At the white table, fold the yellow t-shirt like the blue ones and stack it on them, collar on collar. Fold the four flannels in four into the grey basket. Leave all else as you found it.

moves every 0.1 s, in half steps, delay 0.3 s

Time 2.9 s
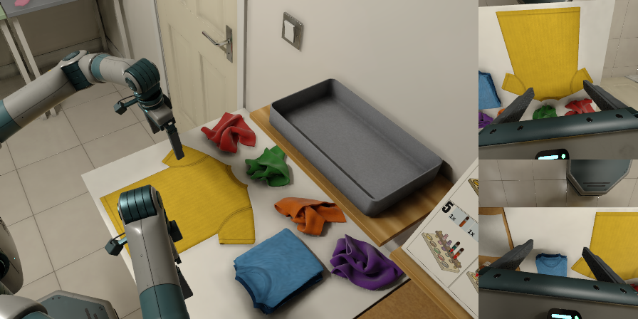C547 R468723373523597506465503593128e469689293 L446720476515598515435498576128e375682519

R547438512509524473500e486436502 L489450513516486481500e470430496
R538448510508518477500e486448502 L491458513512488484500e476444494
R524466506506512484500e490466503 L492472508e484466496
R511480503 L495484505
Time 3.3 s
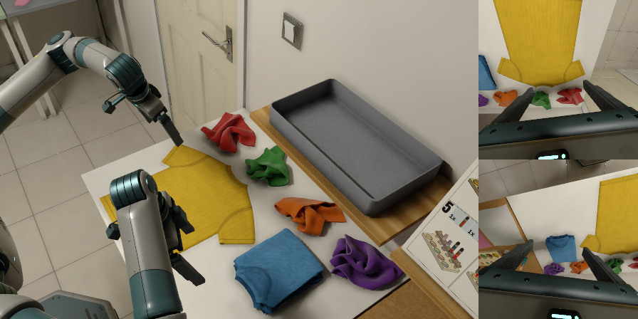C547 R477712375538592507479502598128e467677292 L445712479525593526429499570128e369668519

hold
hold
hold
hold
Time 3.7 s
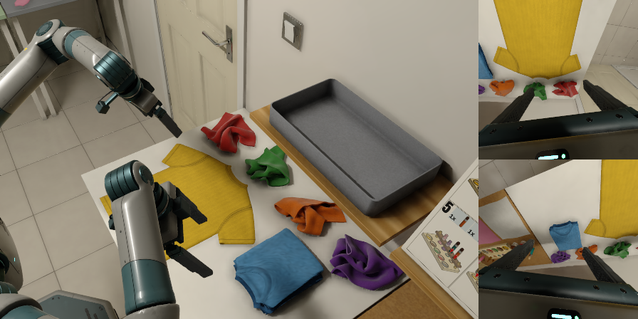C547 R482707376546588507486500599128e466672292 L444707480528591531426500567128e367663519

hold
hold
R494496502 L494498502
hold
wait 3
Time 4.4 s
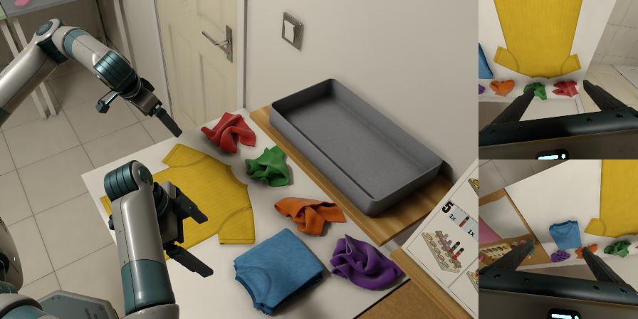C547 R482707376547588507486500599128e466672292 L444707480528591531426500567128e367663519

R501488504502498493500e495488497
R503476505504494484500e489480489
R508462508506490476500e485478483
R511454510508486469500
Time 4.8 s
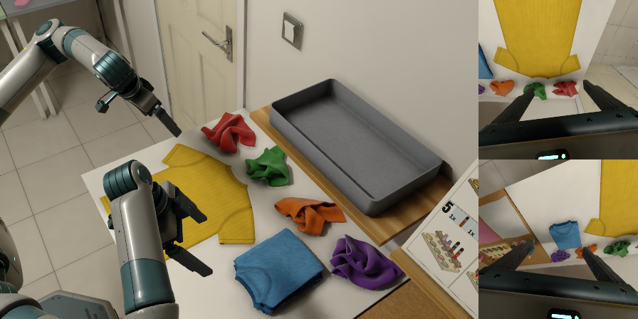C547 R482707376547588507486500599128e465672292 L444707480528591531426500567128e367663519

R513448511509484464500
R516444512510482462500
R516440512512482460500
R514440513512482460500
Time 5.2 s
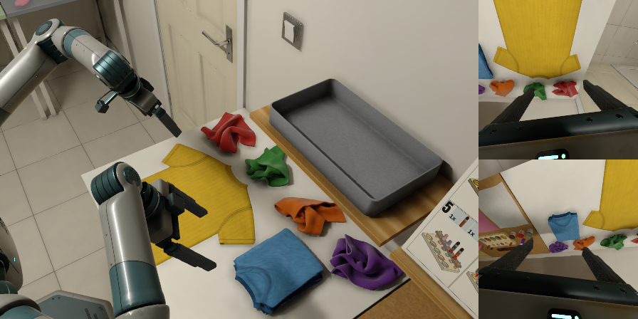C547 R484700378559579514479499598128e463669289 L444707480528591531426500567128e367663519

R512440513512484460500
R509444512510484462500
R509450512510486466500
R506460509507488473500
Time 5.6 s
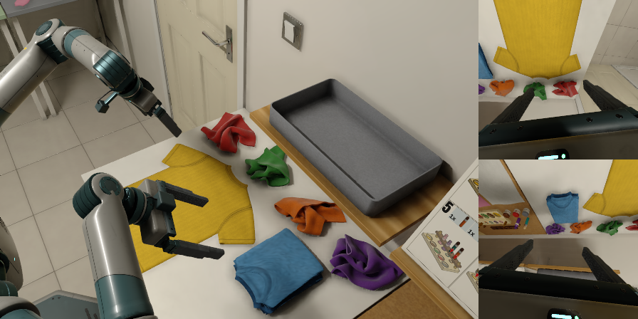C547 R487691380574562526468498595128e461670285 L444707480528591531426500567128e367663519

R503472505506492482500
hold
hold
hold
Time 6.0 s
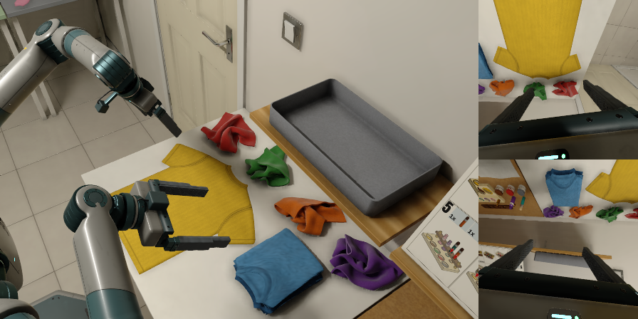C547 R488684381581548534461500592128e459672281 L444707480528591531426500567128e367663519

hold
R484510509497500505495 L497502511500500500497e490492503
R469522515494498510489 L497508521499502502493e481484505
R452532523492496515500e511476534 L497512534497502503500e476490513
R445538527492496517493e512472538 L496516540495504505496
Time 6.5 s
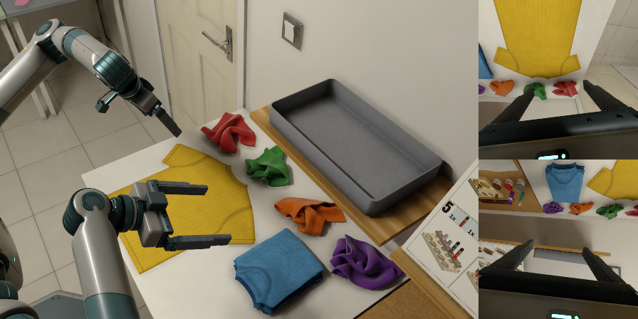C547 R488684381581547534461500592123e459673281 L444707480528591531426500567125e366663519

R442542530490496517500 L495518543
R438548531489496520492 L497522544495504505495
R435550534487496522500 L498524546495504505500
R429552538488496524491 L498524548495506505494
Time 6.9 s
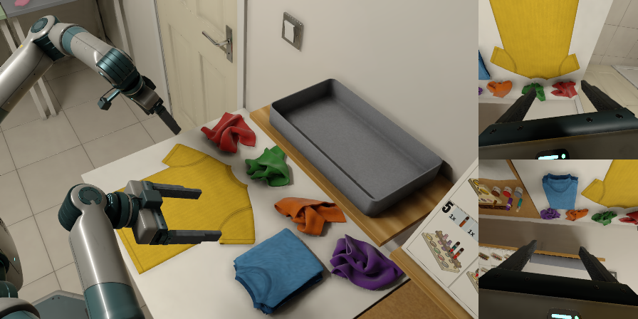C547 R480690386576556534459501591110e461668287 L444710486526592529427500568117e362662521

R424554541486494525500 L497526551495506505500
R420558542486494526491 L496528553495506505494
R417560545484494527500e520472588 L495532551493506506500
R415562548485494529489 L495534551494506508494
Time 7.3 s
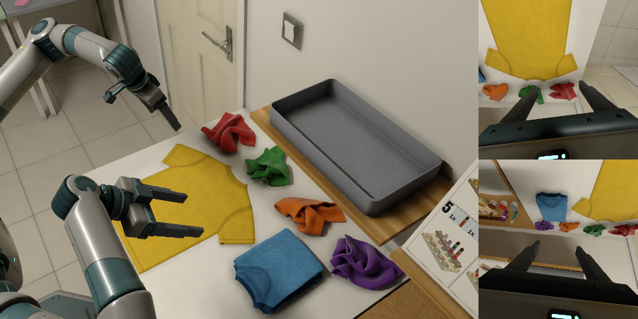C547 R471698391569565531457501590093e465664297 L444714493524593526429499570106e359667525

R413562552485494529500 L497536551494506508500
R411564555484494531490 L497538551494506508493
R410564557484492531500 L497540551494506508500
R408566560484492531489e516502612 L496542547494506508493
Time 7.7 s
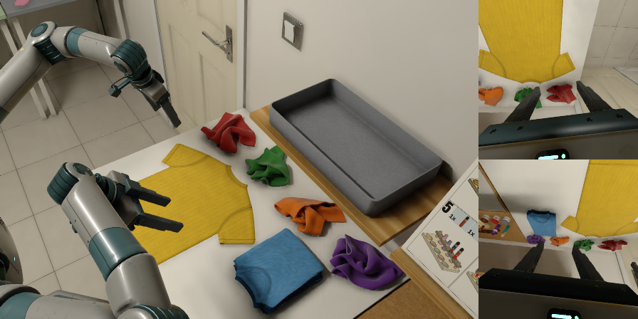C547 R458708398557578528454502589073e468659313 L444719501521595522431499573094e356672529

R409566562484492531500 L497544544494506508500
R409566564484494533489 L497544542494506508493
R410564566482494534500 L496546540492506508500
R410562568484492533497 L497548536492506508493e500528506
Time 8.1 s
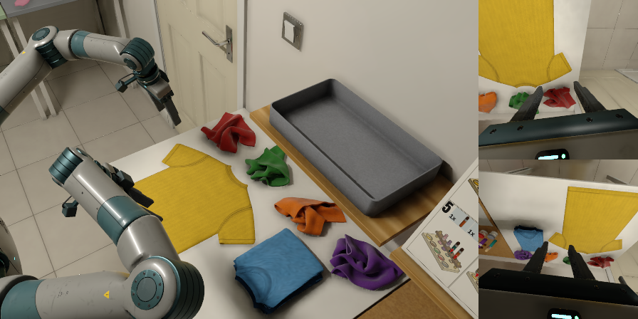C547 R442720410539590521450502586052e471658332 L443727511517597517434498576080e355677531

R414560573487494528500 L496550532492506508500e501524504
R413558577489496522500e490534623 L497550528494508508493e505526503
R413554585492498517500e478528632 L497548526494508508500
R409550593493498512500e467526639 L498546523494506508494
